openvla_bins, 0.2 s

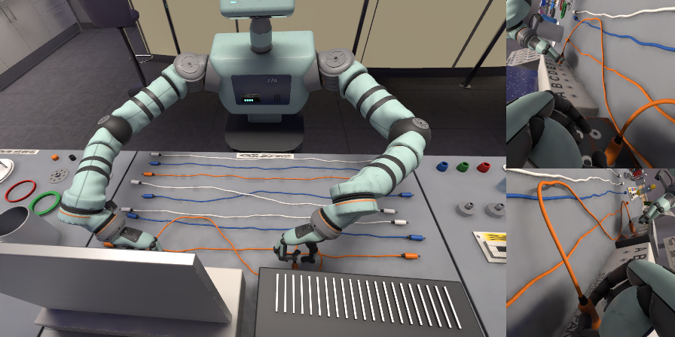R -255 230 611, 4 89 45, 100 -1 -6, 3, tips 15 27 90, 16 48 91, 6 38 52. L 93 211 559, 1 91 40, 99 4 -9, 14, tips 14 -21 90, 14 -58 92, 5 -37 62. Base. Camera 634, -6 -65 -75

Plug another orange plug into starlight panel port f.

128 129 128 128 128 128 0 128 128 128 128 128 128 128 128 128 128 128 128 128 128 128 45 128 128 128 128 128 128 128 128 128 128 128 128
